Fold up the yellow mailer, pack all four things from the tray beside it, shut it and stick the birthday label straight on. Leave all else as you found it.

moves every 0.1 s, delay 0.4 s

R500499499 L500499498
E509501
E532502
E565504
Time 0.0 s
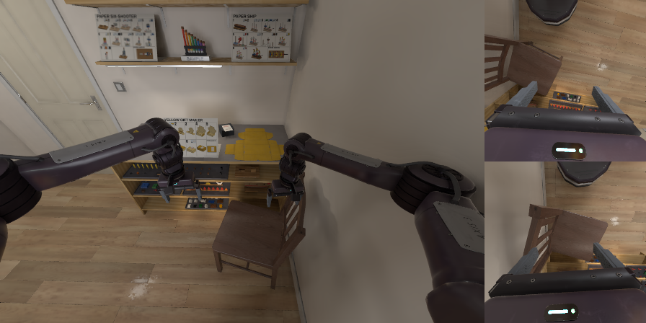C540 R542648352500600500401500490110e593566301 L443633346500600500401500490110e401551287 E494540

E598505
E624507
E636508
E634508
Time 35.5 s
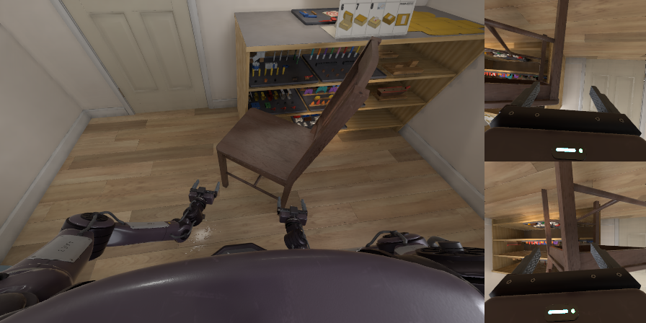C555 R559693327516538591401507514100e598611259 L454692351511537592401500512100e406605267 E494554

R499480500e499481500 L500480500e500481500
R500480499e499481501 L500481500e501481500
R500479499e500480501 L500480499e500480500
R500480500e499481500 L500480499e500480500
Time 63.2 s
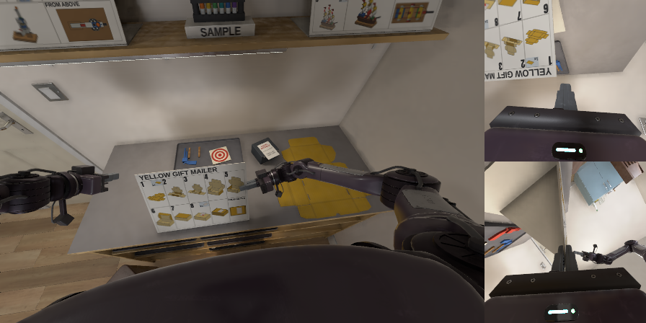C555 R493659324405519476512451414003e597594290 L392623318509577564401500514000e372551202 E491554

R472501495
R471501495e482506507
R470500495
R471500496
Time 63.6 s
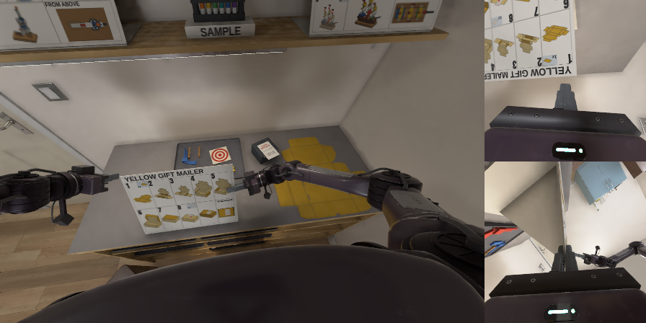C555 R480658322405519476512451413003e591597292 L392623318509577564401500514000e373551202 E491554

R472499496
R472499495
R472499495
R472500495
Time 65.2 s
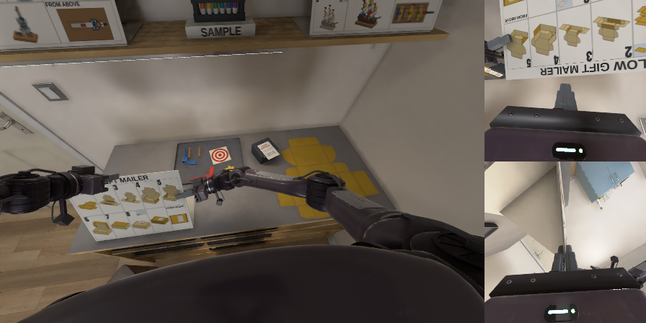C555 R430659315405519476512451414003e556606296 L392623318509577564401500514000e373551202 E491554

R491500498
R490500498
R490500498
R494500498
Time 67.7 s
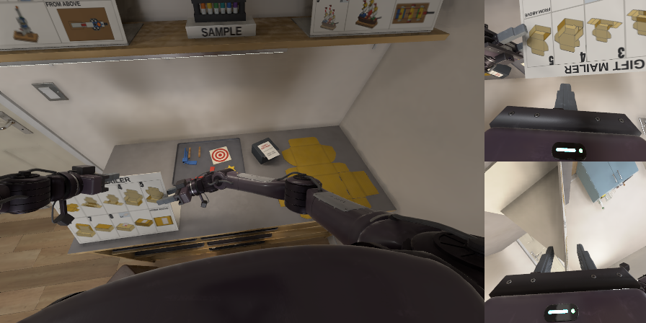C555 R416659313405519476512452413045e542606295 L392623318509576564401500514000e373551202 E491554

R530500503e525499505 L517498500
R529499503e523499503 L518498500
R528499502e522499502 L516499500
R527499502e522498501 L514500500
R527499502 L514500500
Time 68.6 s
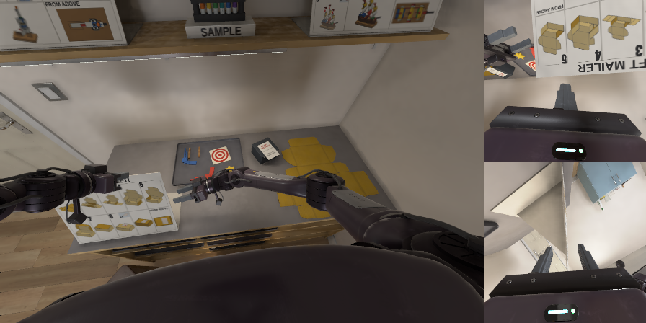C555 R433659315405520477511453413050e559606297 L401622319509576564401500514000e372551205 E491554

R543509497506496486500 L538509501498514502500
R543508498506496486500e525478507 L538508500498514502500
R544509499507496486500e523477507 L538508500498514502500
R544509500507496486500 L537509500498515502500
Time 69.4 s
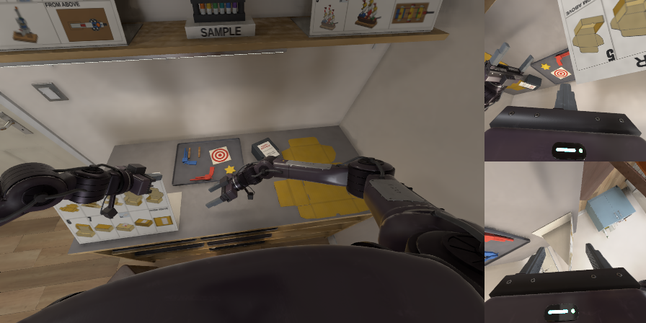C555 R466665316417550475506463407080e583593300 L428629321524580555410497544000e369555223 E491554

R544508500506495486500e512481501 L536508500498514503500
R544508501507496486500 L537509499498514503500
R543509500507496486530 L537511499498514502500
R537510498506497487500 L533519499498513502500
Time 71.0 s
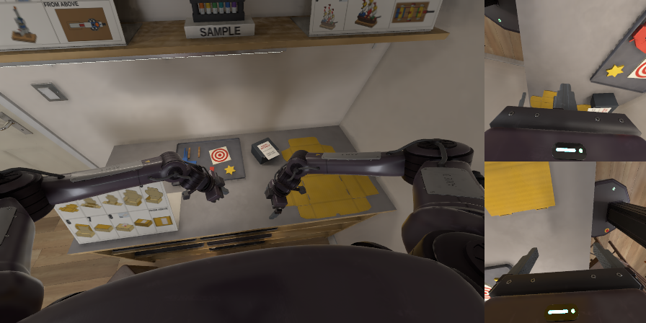C555 R532683315484598493510494401110e603574296 L485668323543589515471498596000e397577279 E491554

hold
hold
L498498499
R499499499
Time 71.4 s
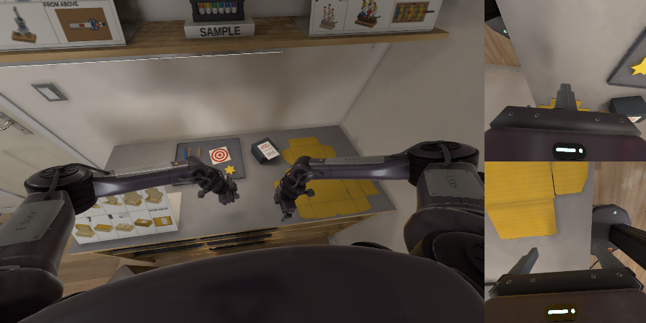C555 R545687314499600500513500401110e603574295 L496681323543590506486500599000e409583285 E491554

hold
R499500499
hold
hold
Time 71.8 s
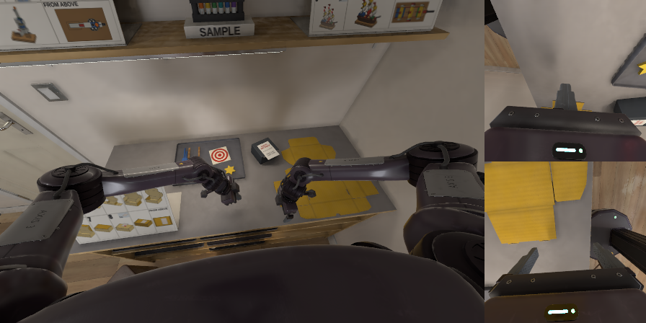C555 R545687314500600500513500401110e604574296 L496681323543590506486500599000e409583285 E491554

hold
B500498500
B500491500
B501480500
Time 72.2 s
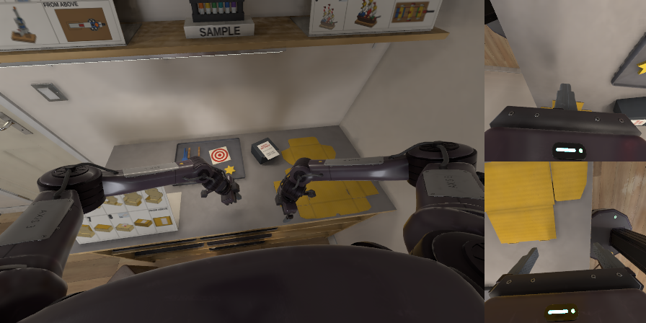C555 R545688313500600500513500401110e603574296 L496681323543590506486500599000e409583285 E491554

B501470500
B501461499
B501454499
B501448499
B501445500
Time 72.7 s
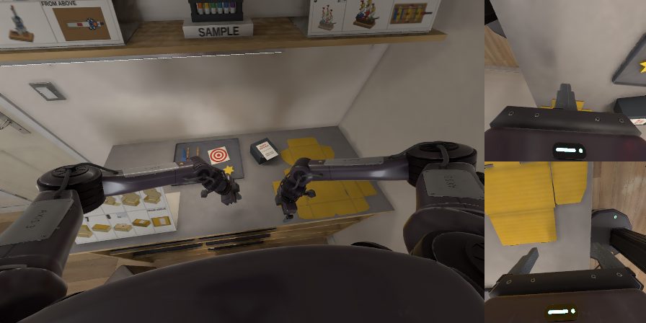C555 R546687314500600500513500401110e608574297 L497681324544590506486500599000e413583286 E491554

B502445500
B502446499
B501447499
B501452500
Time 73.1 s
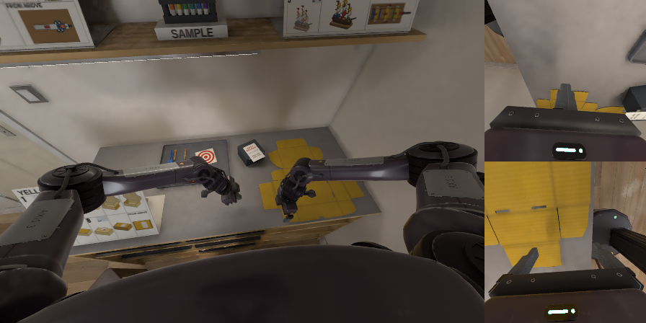C555 R545688313500600500513500401110e607574296 L496681323543590506486500599000e412583286 E491554

B501459500
B501466499
B501475499
B501486500
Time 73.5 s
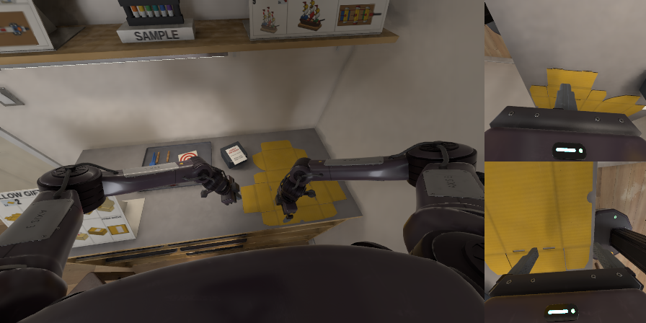C555 R545688313500600500513500401110e603574295 L496681323543590506486500599000e409583285 E491554

hold
hold
hold
hold
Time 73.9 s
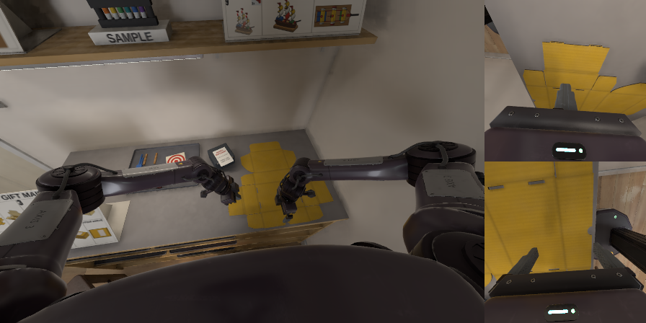C555 R544688313500600500513500401110e602574296 L495681323543590506486500599000e407583285 E491554

hold
hold
hold
hold
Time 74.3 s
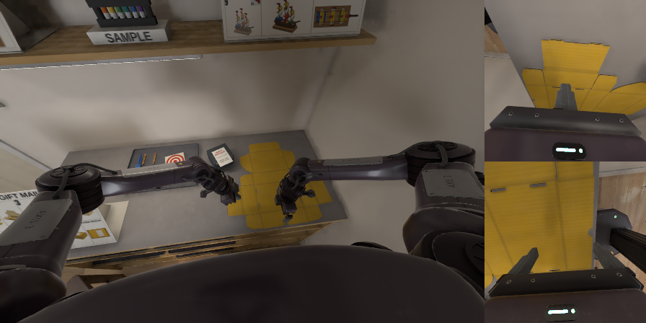C555 R545687313500600500513500401110e604574296 L496681323543590506486500599000e409583285 E491554

hold
hold
R498499500 L498499499 B500500498
R497499501500499500500 L496499499500499500500 B500500496
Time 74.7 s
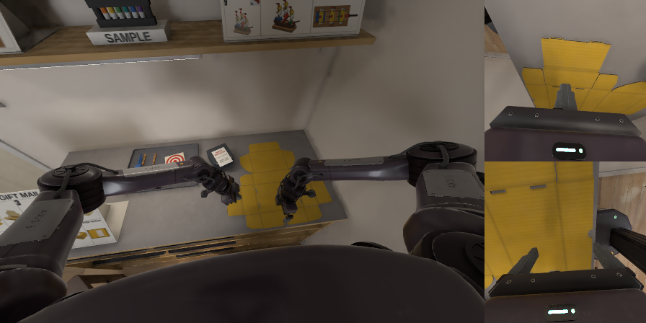C555 R545688313500600500513500401110e603574296 L496681323543590506486500599000e409583285 E491554

R495499501500498500500 L494499499500498500500 B500500493
R493499502500498500500 L492500498500498500500 B500500490
R491500502500498500500 L491499498500498500500 B500500488
R490500503500497500500 L489499498500497500500 B500500486
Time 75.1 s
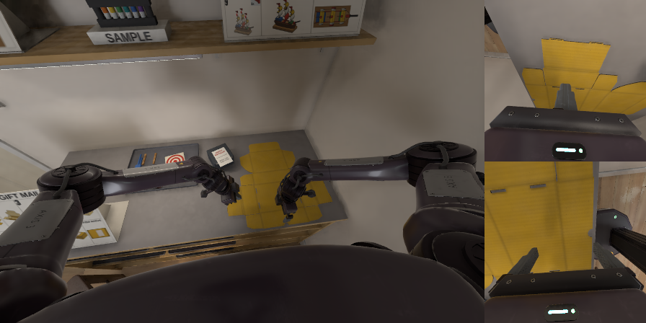C555 R545688314500600500514500401110e603575296 L496681323543590506486500599000e409583285 E491554

R488499503500496500500 L487499498500497500500 B500500484
R487499504500496500500 L486500497500496500500 B500500482
R486499504500496500500 L485500497500496500500 B500500480
R485499504501496500500 L485499497500496500500 B500500479
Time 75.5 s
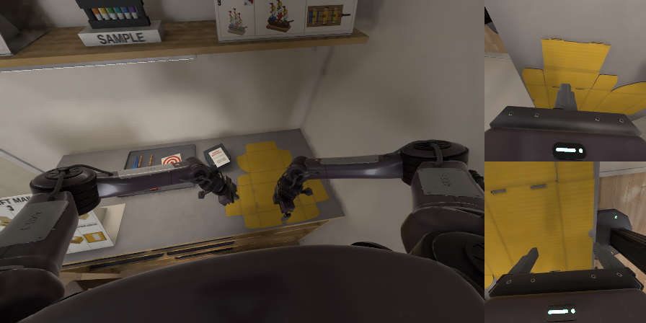C555 R541688315500600500517500401110e600575298 L492681323543590507483500598000e406582283 E491554

R484499504501496500500 L484499497501496500500 B500500478
R484499503500496500500 L483500496501496500500 B500500478
R484499503500496500500 L483500495500495500500 B500500477
R483499504500495500500 L483499495500495500500 B500500477
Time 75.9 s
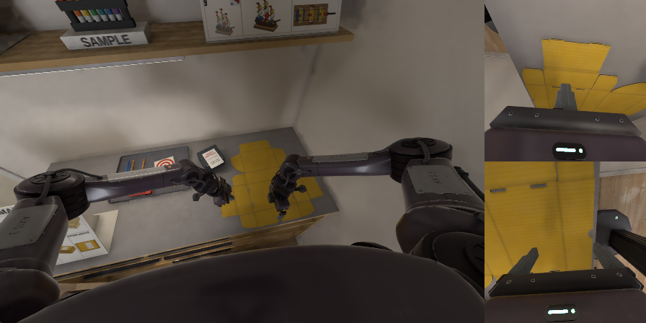C555 R537688317500600499522499403110e597576300 L487681322542590509478501597000e402582280 E491554

R484499503500495500500 L483499495500496500500 B500500477
R485499503500496500500 L484500495500496500500e491495493 B500500478
R485500503500496500500 L485500496500496500500 B500500479
R486500502500496500500 L486499496500496500500 B500500481
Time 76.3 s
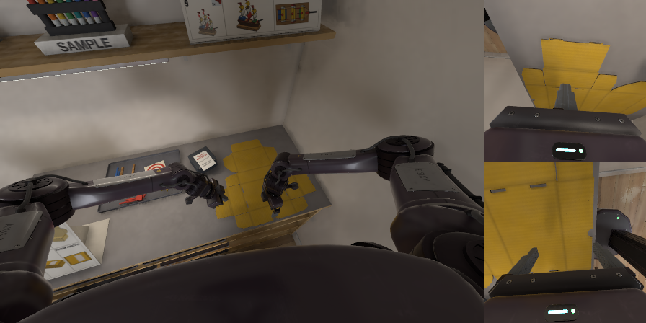C555 R529688319500600500529500404110e590578304 L479681321541590513470500595000e395581275 E491554

R487499501500496500500 L488499495500496500500 B500500482
R488499501501497500500 L489499495500496500500 B500500483
R489499501501497500500 L490499495500497500500 B500500485
R491499500500497500500 L491500496500498500500 B500500487
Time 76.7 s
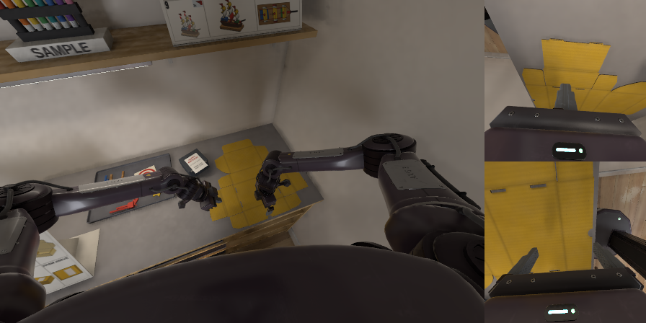C555 R523688321500600500535500406110e585579307 L473681319541590515465500594000e391580272 E491554

R493499500 L493500497500498500500 B500500490
R495500500500499500500 L496499497 B500500493
R497500500 L498499498 B500500495
R499499499
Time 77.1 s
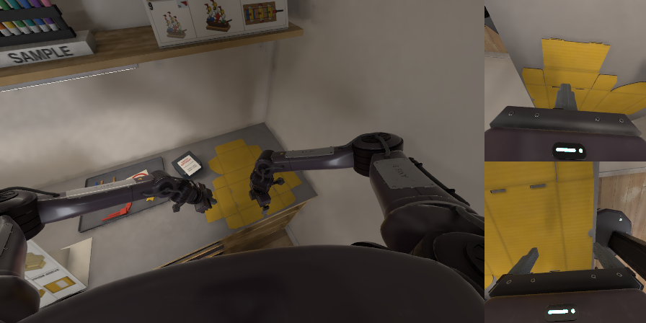C555 R517688322500600500540500408110e580580308 L468681318540590517460500591000e388579268 E491554

L499500499
hold
hold
hold
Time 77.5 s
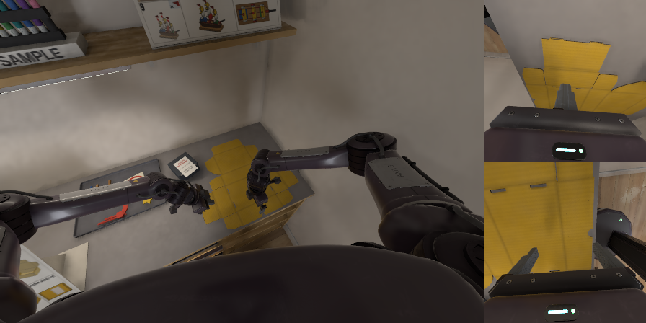C555 R515688322500600500542500409110e578580309 L465681317539590518458500591000e386579266 E491554

R503500506501500501460 L513502492499500505540
R505500513502500501460 L525505485498499510540
R507501516503499501460 L530506483497499512540
R507502515503499501500 L530506484497499512540
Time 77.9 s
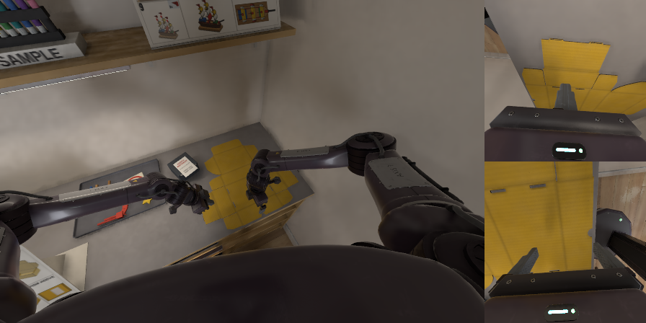C555 R515688322500600500542500409110e578580309 L465681317539590518458500591000e386579266 E491554

R506502514502500501460 L529505485498499512531
R505501514502500501460 L527505486498499512500
R504500514503499502460 L527505485497499512500e546510524
R505500515503499501460 L527505484497499512500
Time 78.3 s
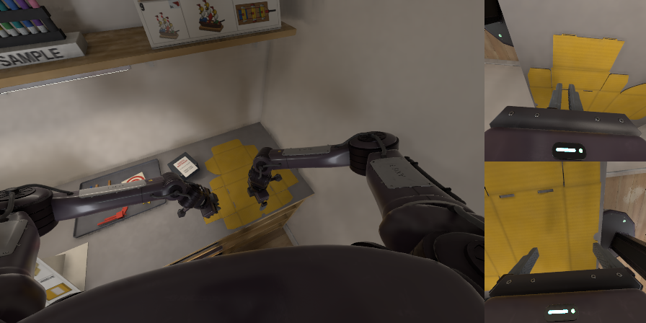C555 R517688328499600503543503410094e579580309 L475684311526595515457498590026e397584275 E491554

R506500515503500501460 L527505484497499512500
R506500514502500501470 L526506485497499511500
R506504513 L521507493499500507500
R504507512501500500500 L517510500
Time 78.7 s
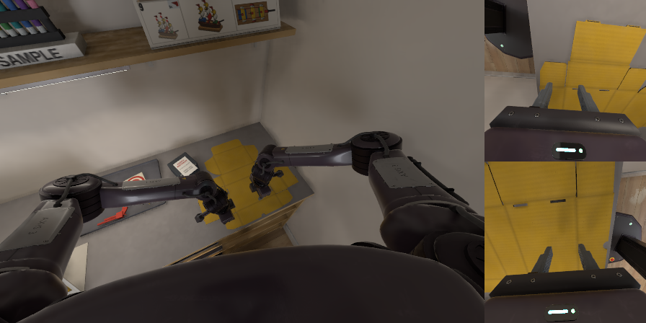C555 R519689334497600506543507410037e580579308 L487686305509599511457494590050e416589285 E491554

R504508511501500500500 L514511504500500500500
R505508511 L515511504
R506509512 L516511504
R506509511 L514510504
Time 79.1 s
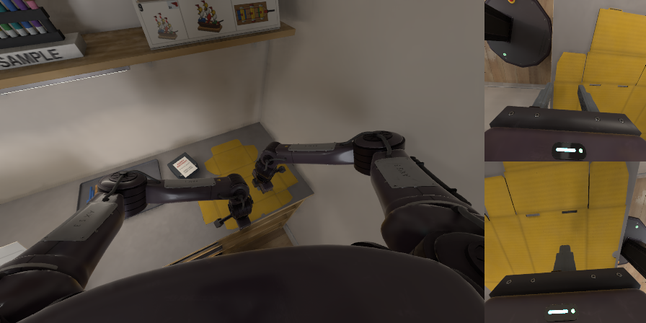C555 R521690340496600508543509410000e580579308 L496689301496600508457491590050e430593287 E491554

R503507506 L508506502
R501505501
R499504499
R498503498
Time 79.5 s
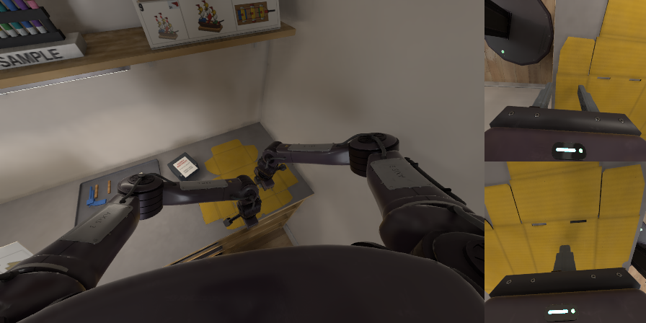C555 R523695346496600509543510410000e578581308 L504694303496600508457491590050e439595287 E491554

R499504498
R500504499
hold
hold
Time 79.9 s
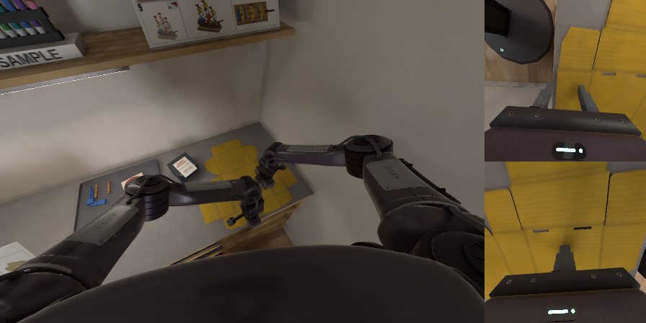C555 R524698348496599509543510410000e576582308 L506696304496600508457491590050e441596287 E491554

hold
hold
hold
L499500499
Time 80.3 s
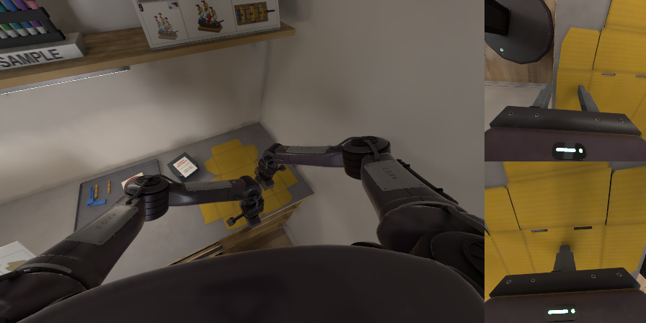C555 R524699348496600509543510410000e576583308 L506696304496600508457491590050e442596287 E491554

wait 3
R500501499 L499501499
R500502499 L499504500
L499505500
R500503499 L498504501
L498503501
hold
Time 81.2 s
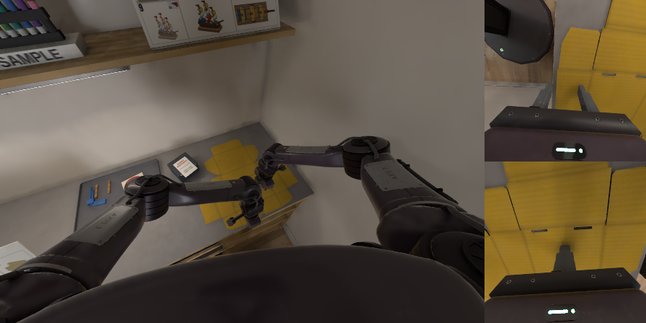C555 R524699348496600509543510410000e576583308 L506697304496600508457491590050e441596287 E491554

L499501500
L499501501
L499501501
L498501502
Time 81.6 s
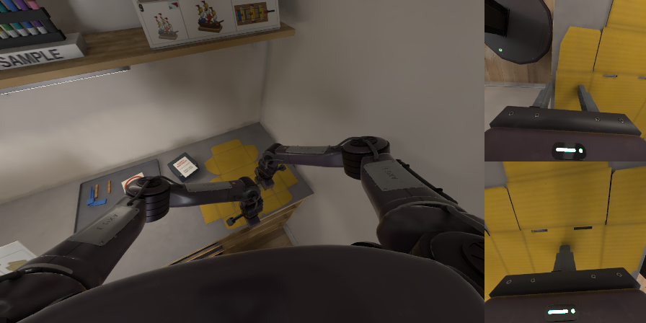C555 R524699348495599509543510410000e576583309 L505699305496600508457491590050e442597287 E491554

L498501503
L498501504
hold
L498501504
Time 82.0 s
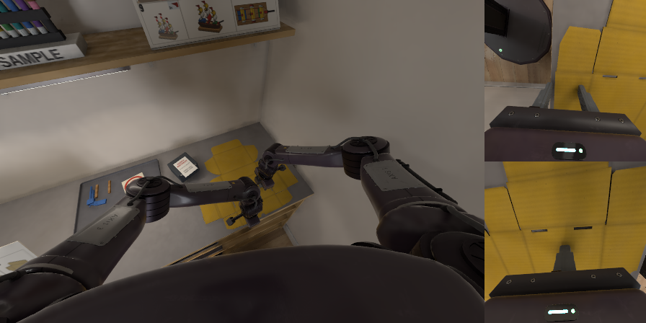C555 R524699348496599509543510410000e575583309 L505699305496600508457491590050e442597287 E491554

hold
hold
L498500502499499499500
L499500500497499498500
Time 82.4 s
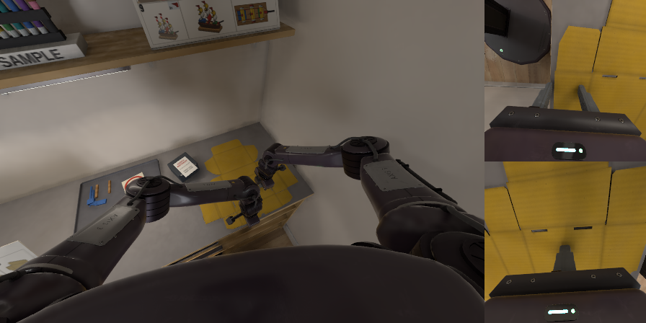C555 R524699349495599509543510410000e575584309 L505699306497600507457492590051e442597287 E491554

hold
L499499499499500500500
L499500500
L498500502
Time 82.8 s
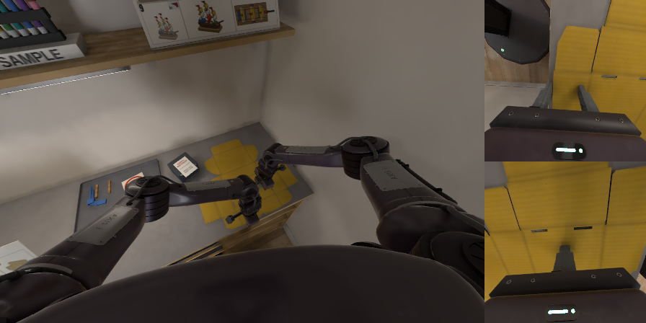C555 R524699348496600509543510410000e575583309 L505699306498600505457495590050e441597287 E491554

hold
hold
hold
L498500501
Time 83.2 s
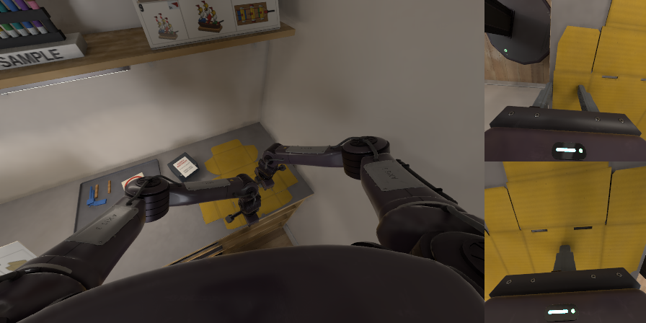C555 R524699348496600509543510410000e575583309 L505699306498600504457496590050e442597287 E491554

L498500502
L498498502
L499497502
L499495501
L499493501e499494504
L499491500
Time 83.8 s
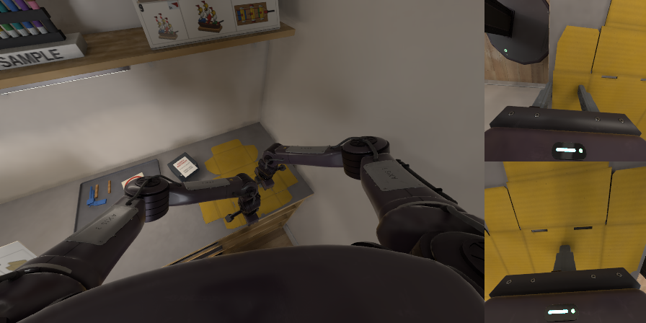C555 R524699348495599509543510410000e575583309 L504699307498600503457496590050e441597287 E491554

L499489501
L498488502
L497488503
L497490503
